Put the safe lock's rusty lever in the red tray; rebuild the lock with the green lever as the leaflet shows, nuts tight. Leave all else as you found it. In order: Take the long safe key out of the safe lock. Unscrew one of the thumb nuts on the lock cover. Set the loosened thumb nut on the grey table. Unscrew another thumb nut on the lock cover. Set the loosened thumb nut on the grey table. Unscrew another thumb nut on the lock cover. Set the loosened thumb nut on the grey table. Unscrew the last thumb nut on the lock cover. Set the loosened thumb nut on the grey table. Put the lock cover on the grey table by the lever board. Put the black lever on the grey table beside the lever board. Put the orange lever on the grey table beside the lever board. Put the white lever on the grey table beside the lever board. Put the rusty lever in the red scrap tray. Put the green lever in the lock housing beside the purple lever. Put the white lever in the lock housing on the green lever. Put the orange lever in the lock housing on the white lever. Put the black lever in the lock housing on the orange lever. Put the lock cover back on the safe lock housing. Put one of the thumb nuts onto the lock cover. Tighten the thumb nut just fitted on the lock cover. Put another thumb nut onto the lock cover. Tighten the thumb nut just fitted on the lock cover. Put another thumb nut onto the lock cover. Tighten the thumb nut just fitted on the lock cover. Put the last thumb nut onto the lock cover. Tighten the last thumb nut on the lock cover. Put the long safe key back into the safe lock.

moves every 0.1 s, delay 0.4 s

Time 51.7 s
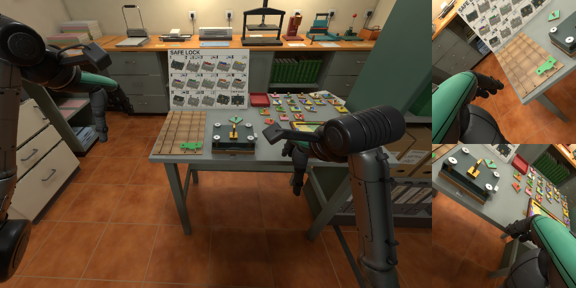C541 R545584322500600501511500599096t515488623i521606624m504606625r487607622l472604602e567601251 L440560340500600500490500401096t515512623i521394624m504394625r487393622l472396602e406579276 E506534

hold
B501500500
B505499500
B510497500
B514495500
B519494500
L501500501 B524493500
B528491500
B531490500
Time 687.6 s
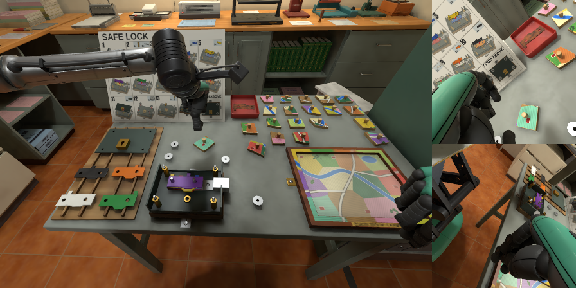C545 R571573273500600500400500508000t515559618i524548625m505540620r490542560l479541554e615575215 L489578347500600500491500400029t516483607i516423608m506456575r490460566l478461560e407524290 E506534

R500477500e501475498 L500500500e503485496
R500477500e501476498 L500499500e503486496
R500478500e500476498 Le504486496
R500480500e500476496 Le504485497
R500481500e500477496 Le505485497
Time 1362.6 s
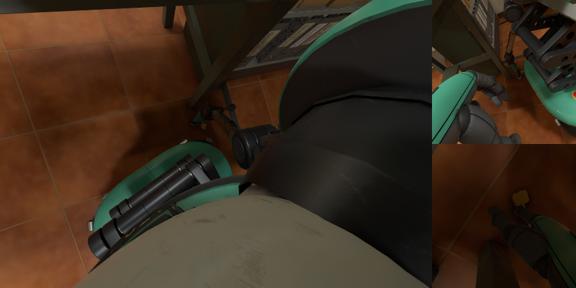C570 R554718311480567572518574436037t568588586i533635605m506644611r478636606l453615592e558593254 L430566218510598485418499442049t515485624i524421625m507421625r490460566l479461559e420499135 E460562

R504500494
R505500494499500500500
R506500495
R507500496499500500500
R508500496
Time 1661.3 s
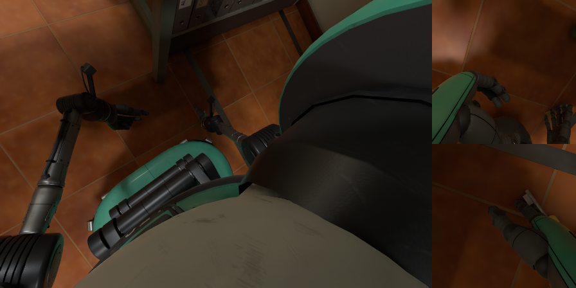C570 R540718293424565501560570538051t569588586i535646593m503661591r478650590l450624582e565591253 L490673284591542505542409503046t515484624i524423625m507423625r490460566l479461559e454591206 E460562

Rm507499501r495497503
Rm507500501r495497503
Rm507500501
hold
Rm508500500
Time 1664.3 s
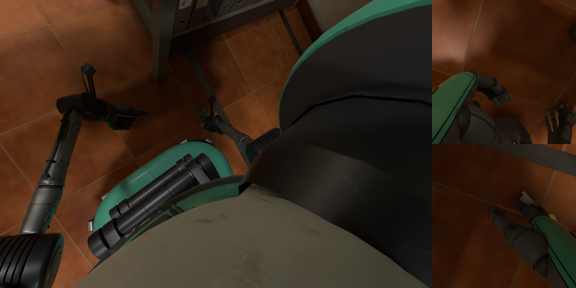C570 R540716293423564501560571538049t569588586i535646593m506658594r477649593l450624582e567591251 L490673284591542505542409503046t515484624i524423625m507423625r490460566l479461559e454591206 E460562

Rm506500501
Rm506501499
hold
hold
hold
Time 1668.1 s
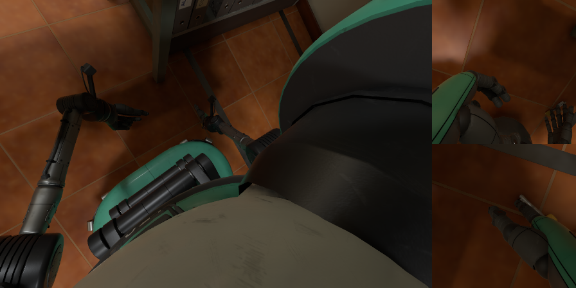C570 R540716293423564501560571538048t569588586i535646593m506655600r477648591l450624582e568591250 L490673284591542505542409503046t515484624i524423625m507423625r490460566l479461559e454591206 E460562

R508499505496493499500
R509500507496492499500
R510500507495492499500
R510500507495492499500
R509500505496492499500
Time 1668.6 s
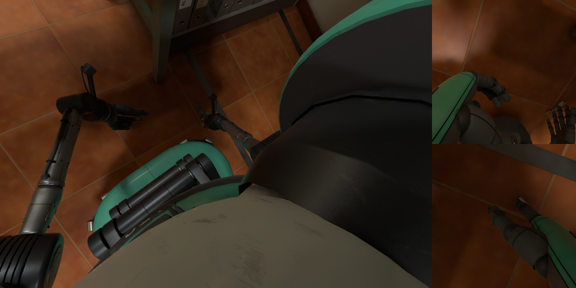C570 R542714294424565494558571539048t569588586i535646593m506655601r477648593l450624582e570590251 L490673284591542505542409503046t515484624i524423625m507423625r490460566l479461559e454591206 E460562

R508500505496493499500
R505502503497495499500
R502505502
R500506500
R499505499
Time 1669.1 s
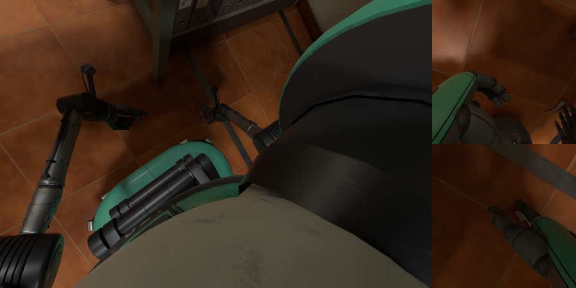C570 R547715296427565479554574541048t569588586i535646593m506655601r477648593l450624582e572590259 L490673284591542505542409503046t515484624i524423625m507423625r490460566l479461559e454591206 E460562

R498504499
R497502499
R494501500499499500500
R491500499498497499500
R488500498498496499500
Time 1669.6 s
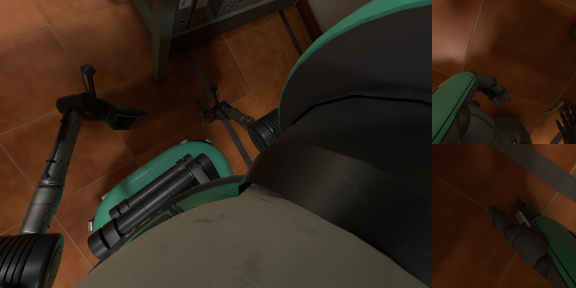C570 R547717296428565477553574541048t569588586i535646593m506655601r477648593l450624582e568591263 L490673284591542505542409503046t515484624i524423625m507423625r490460566l479461559e454591206 E460562

R489500497497496498500
R489499497497495498500
R490499497497495498500
R490500495497496499500
R490500494497496499500
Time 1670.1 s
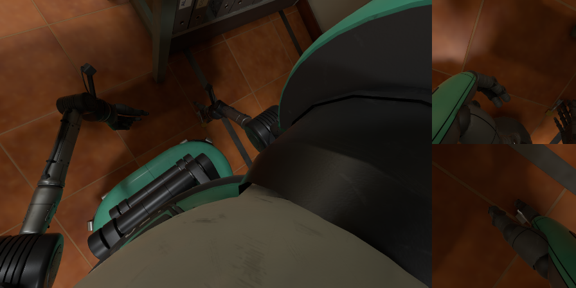C570 R542718295430565471553574541048t569588586i535646593m506655601r477648593l450624582e566591264 L490673284591542505542409503046t515484624i524423625m507423625r490460566l479461559e454591206 E460562

R489500493497495498500
R489499492497495498500
R490499492497496498500
R492500491497496498500
R492500492497496498500
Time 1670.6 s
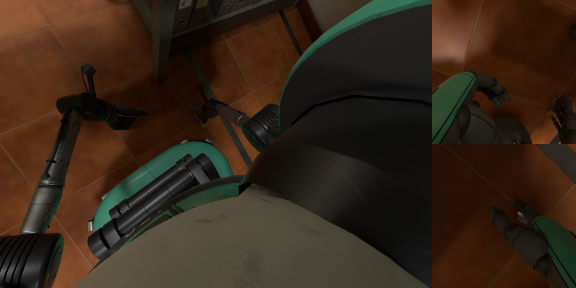C570 R537718292435566462552575541048t569588586i535646593m506655601r477648593l450624582e565591265 L490673284591542505542409503046t515484624i524423625m507423625r490460566l479461559e454591206 E460562

R493499491497495498500
R494499489498495499500
R495499487499496500500
R496499486500496500500
R497499487500496500500
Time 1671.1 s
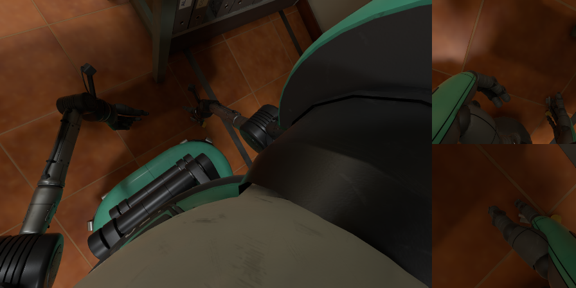C570 R533717288441566453551575542048t569588586i535646593m506655601r477648593l450624582e564591264 L490673284591542505542409503046t515484624i524423625m507423625r490460566l479461559e454591206 E460562

R498500486500496500500e505499496
R499500486500496500500
R500499487500495500500
R500499487500496501500
R500500491500497501500
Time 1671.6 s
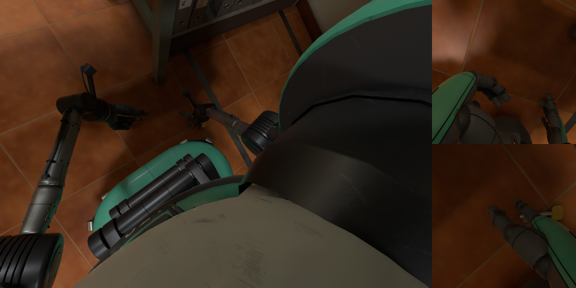C570 R531717280445566449548575545048t569588586i535646593m506655601r477648593l450624582e565591260 L490673284591542505542409503046t515484624i524423625m507423625r490460566l479461559e454591206 E460562

hold
hold
hold
R501498500
R501496501
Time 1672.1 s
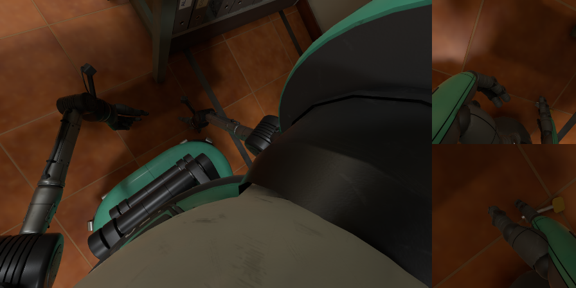C570 R531717275448566445545575548048t569588586i535646593m506655601r477648593l450624582e567591258 L490673284591542505542409503046t515484624i524423625m507423625r490460566l479461559e454591207 E460562

R501494501
R500492500
R506494497500501500500
R512497496
R516499495500501500500
R517499495500502500500
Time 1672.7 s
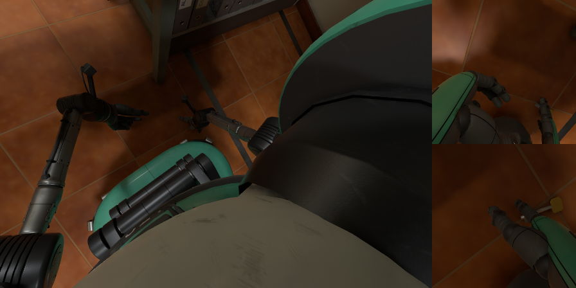C570 R531715275448566445545575548048t569588586i535646593m506655601r477648593l450624582e570590256 L490673284591542505542409503046t515484624i524423625m507423625r490460566l479461559e454591206 E460562

R519500494
R519501495500502500500
R519501495
R519500495500501500500
R517499495500502500500
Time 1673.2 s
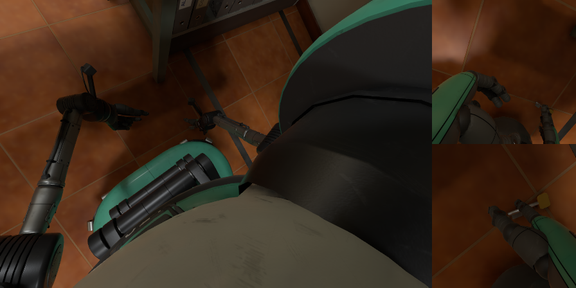C570 R539714273447566447547575547048t569588586i535646593m506655601r477648593l450624582e575589254 L490673284591542505542409503046t515484624i524423625m507423625r490460566l479461559e454591207 E460562

R514500496
R508503498
R503505500
R500506500
R499505500
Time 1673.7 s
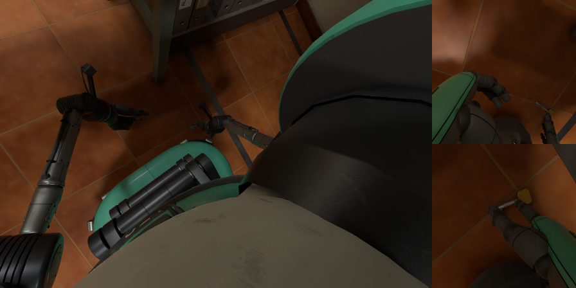C570 R549715270445566448548575545048t569588586i535646593m506655601r477648593l450624582e579587252 L490673284591542505542409503046t515484624i524423625m507423625r490460566l479461559e454591207 E460562

R499503502
R499502504
R499501510501503500500
R498500515501506501500
R498499516501507501500
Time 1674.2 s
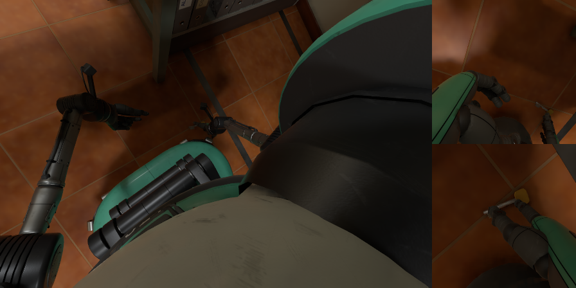C570 R549717271445566448548575545048t569588586i535646593m506655601r477648593l450624581e576589255 L490673284591542505542409503046t515484624i524423625m507423625r490460566l479461559e454591206 E460562

R497499516501507501500
R496500517501507501500
R495500517502507501500
R495499515502507501500
R494499516501507501500
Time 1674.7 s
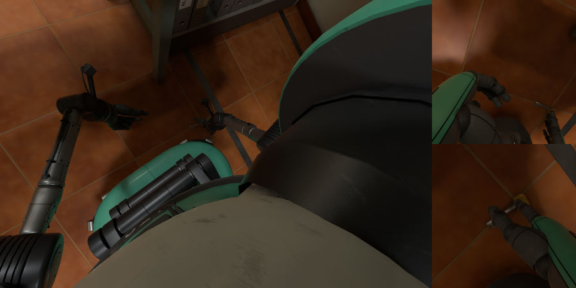C570 R548717278440566455551575542048t569588586i535646593m505655601r477648593l450624582e574589257 L490673284591542505542409503046t515484624i524423625m507423625r490460566l479461559e454591206 E460562

R493500516501507501500
R492500514502507501500
R491500513503507501500
R491499513503507501500
R490499512503507501500
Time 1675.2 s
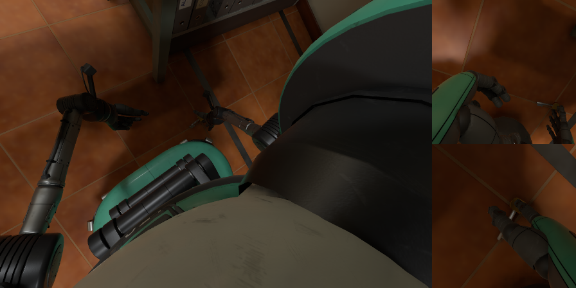C570 R544717287433565464555575536048t569588586i535646593m505655601r477648593l450624582e570590261 L490673284591542505542409503046t515484624i524423625m507423625r490460566l479461559e454591206 E460562

R489499512504507501500
R489500511504507501500
R489500510503507502500
R488500509503507502500
R487499508504507501500
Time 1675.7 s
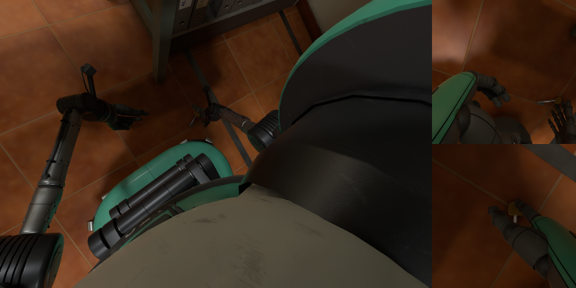C570 R539717294428566477558575533048t569588586i535646593m505655601r477648593l450624582e568591261 L490673284591542505542409503046t515484624i524423625m507423625r490460566l479461559e454591206 E460562

R487499508504507501500
R487500507503507501500
R491500505
R497500502501502500500
hold
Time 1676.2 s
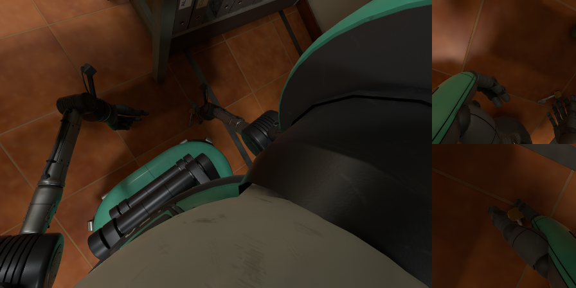C570 R533717299424565491560574530048t569588586i535646593m505655601r477648593l450624582e564592261 L490673284591542505542409503046t515484624i524423625m507423625r490460566l479461559e454591207 E460562

hold
R501497499
R501495499
R500492500
R499489501
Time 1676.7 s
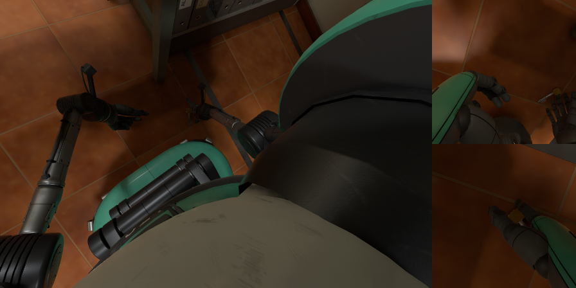C570 R530717301424565495561574529048t569588586i535646593m506655601r477648593l450624582e562592261 L490673284591542505542409503046t515484624i524423625m507423625r490460566l479461559e454591207 E460562

R500492500
hold
hold
hold
B500501500
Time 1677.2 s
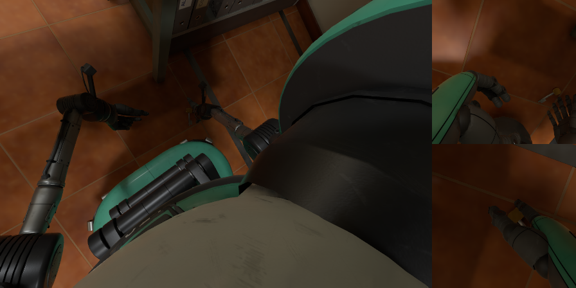C570 R531714301424565495561574529048t569588586i535646593m506655601r477648593l450624582e566591256 L490673285591542505542409503046t515484624i524423625m507423625r490460566l479461559e454591207 E460562

B504507500
B510517500
B514524500
B512520500
hold
hold
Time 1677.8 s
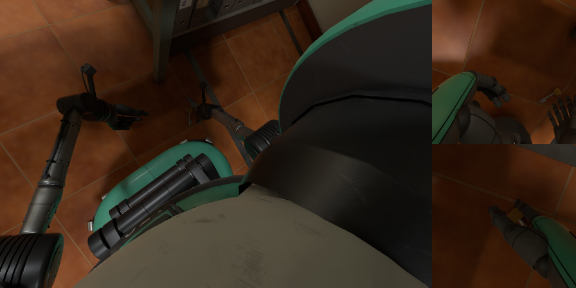C571 R530714301424564495561574529048t569588586i535646593m506655601r477648593l450624582e564591255 L489673285590543505542410503046t515484624i524423625m507423625r490460566l479461559e452591206 E460562

hold
hold
hold
hold
hold
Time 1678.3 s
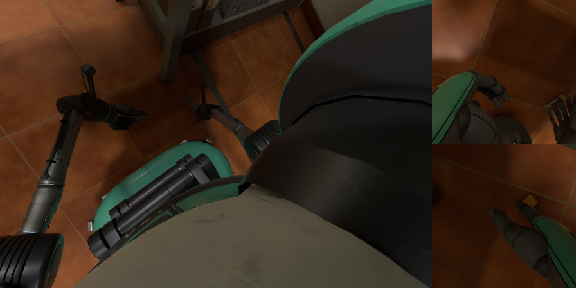C571 R530714301424564495561574529048t569588586i535646593m506655601r477648593l450624582e566591256 L489673284590542505542409503046t515484624i524423625m507423625r490460566l479461559e453591206 E460562

R502500498502501500500
R504501497504501500500
R505502496505502500500
R505502496505502500500
R505502495506502501500
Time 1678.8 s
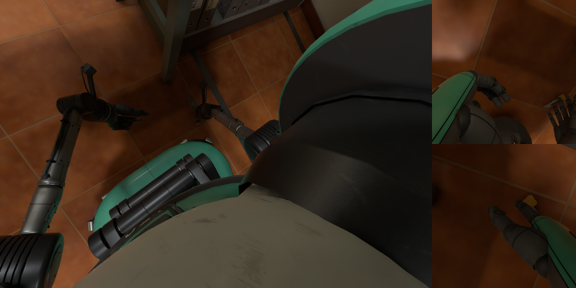C570 R531714301424565495561574529048t569588586i535646593m506655601r477648593l450624582e566591255 L490673284591542505542409503046t515484624i524423625m507423625r490460566l479461559e454591206 E460562

R505502495507502501500
R505502495506502500500
R504502496505502500500
R502502497505502500500e511498517
R505502496505502500500e513497523
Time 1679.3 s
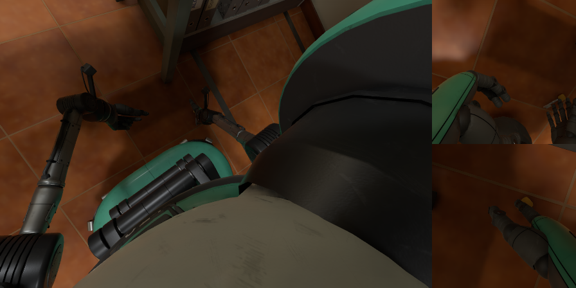C570 R533715299423564504561571534048t569588586i535646593m506655601r477648593l450624582e568591254 L490673284591542505542409503046t515484624i524423625m507423625r490460566l479461559e454591207 E460562

R507501497e509497516
R504500498
hold
hold
hold
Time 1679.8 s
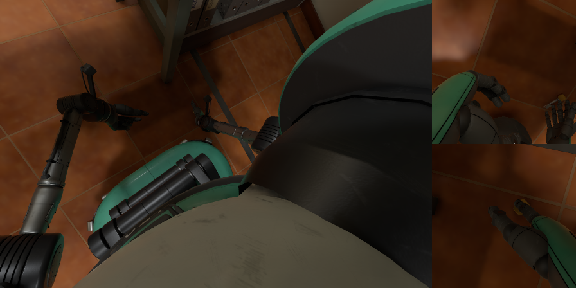C570 R536716297424564513563567539048t569588586i535646593m506655601r477648593l450624582e572590260 L490673284591542505542409503046t515484624i524423625m507423625r490460566l479461559e454591206 E460562

hold
hold
R499500500
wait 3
R499500504500504500500
R499500507499508500500e490503485
